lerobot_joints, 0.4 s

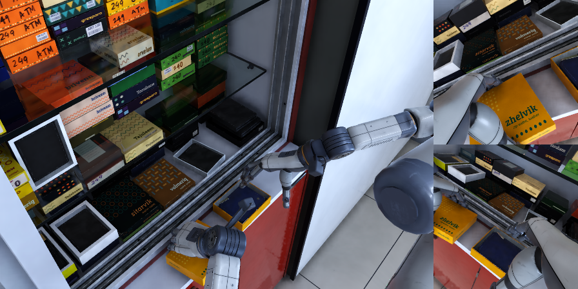R joints 70 67 -83 125 50 -43 62, 434 -109 95, 5 34 -94, 96 25 14, 96, tips 15 -12 123, 21 106 124, 4 106 125, -13 107 122, -28 104 102. L joints 36 32 -48 112 22 -83 64, 472 78 25, 2 -19 -98, -99 -13 0, 96, tips 15 10 122, 21 -109 122, 4 -107 124, -13 -106 121, -28 -108 100. Torso joints 505. Camera 98 424 864, 49 -53 -69, -74 -68 -1
{"right_j1.pos": 69.8, "right_j2.pos": 66.8, "right_j3.pos": -82.7, "right_j4.pos": 125.4, "right_j5.pos": 50.4, "right_j6.pos": -43.2, "right_j7.pos": 61.8, "right_grip.pos": 100, "right_thumb_x.pos": 15.0, "right_thumb_y.pos": -12.0, "right_thumb_z.pos": 123.1, "right_index_x.pos": 21.1, "right_index_y.pos": 105.7, "right_index_z.pos": 124.2, "right_middle_x.pos": 4.0, "right_middle_y.pos": 106.2, "right_middle_z.pos": 125.3, "right_ring_x.pos": -12.5, "right_ring_y.pos": 106.7, "right_ring_z.pos": 121.6, "right_little_x.pos": -28.1, "right_little_y.pos": 104.4, "right_little_z.pos": 102.2, "left_j1.pos": 35.6, "left_j2.pos": 31.7, "left_j3.pos": -47.7, "left_j4.pos": 111.9, "left_j5.pos": 21.6, "left_j6.pos": -82.6, "left_j7.pos": 63.7, "left_grip.pos": 100, "left_thumb_x.pos": 15.5, "left_thumb_y.pos": 10.4, "left_thumb_z.pos": 122.3, "left_index_x.pos": 20.8, "left_index_y.pos": -108.9, "left_index_z.pos": 121.9, "left_middle_x.pos": 3.7, "left_middle_y.pos": -107.2, "left_middle_z.pos": 123.6, "left_ring_x.pos": -12.9, "left_ring_y.pos": -106.2, "left_ring_z.pos": 121.1, "left_little_x.pos": -28.5, "left_little_y.pos": -107.7, "left_little_z.pos": 99.9, "t1.pos": 505.5}

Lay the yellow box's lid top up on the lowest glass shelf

{"right_j1.pos": 69.8, "right_j2.pos": 66.8, "right_j3.pos": -82.7, "right_j4.pos": 125.4, "right_j5.pos": 50.4, "right_j6.pos": -43.2, "right_j7.pos": 61.8, "right_grip.pos": 100, "right_thumb_x.pos": 14.9, "right_thumb_y.pos": -11.9, "right_thumb_z.pos": 123.1, "right_index_x.pos": 21.1, "right_index_y.pos": 105.6, "right_index_z.pos": 124.3, "right_middle_x.pos": 3.9, "right_middle_y.pos": 106.2, "right_middle_z.pos": 125.3, "right_ring_x.pos": -12.6, "right_ring_y.pos": 106.7, "right_ring_z.pos": 121.6, "right_little_x.pos": -28.2, "right_little_y.pos": 104.3, "right_little_z.pos": 102.2, "left_j1.pos": 36.6, "left_j2.pos": 31.6, "left_j3.pos": -47.2, "left_j4.pos": 112.7, "left_j5.pos": 22.5, "left_j6.pos": -84.1, "left_j7.pos": 63.5, "left_grip.pos": 92, "left_thumb_x.pos": 14.6, "left_thumb_y.pos": -1.0, "left_thumb_z.pos": 124.4, "left_index_x.pos": 21.2, "left_index_y.pos": -101.6, "left_index_z.pos": 124.4, "left_middle_x.pos": 3.8, "left_middle_y.pos": -106.2, "left_middle_z.pos": 123.5, "left_ring_x.pos": -12.6, "left_ring_y.pos": -103.3, "left_ring_z.pos": 121.8, "left_little_x.pos": -28.4, "left_little_y.pos": -106.6, "left_little_z.pos": 100.7, "t1.pos": 505.6}
